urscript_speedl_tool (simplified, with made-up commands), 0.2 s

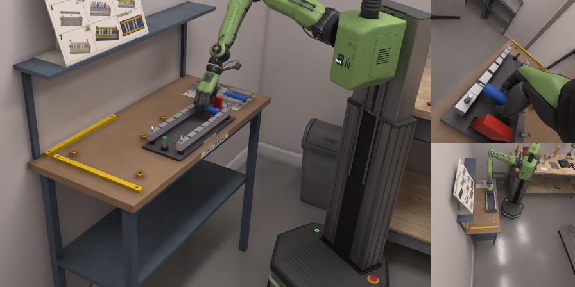R 17 910 1902, -1 100 1, -46 0 -89, 33, tips 15 22 125, 21 71 125, 4 70 125, -13 71 122. Base. Camera 964, 2 49 87, 100 -5 0

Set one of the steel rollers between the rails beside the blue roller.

speedl(in_tool([-0.001, 0.001, -0.024, -0.08, 0.13, -0.17]), a=5)
rq_move(167)
set_thumb([0.000, 0.000, 0.000])
set_index([0.000, 0.000, 0.000])
set_middle([0.000, 0.000, 0.000])
set_ring([0.000, 0.000, 0.000])
set_base([0.000, 0.000, 0.00])
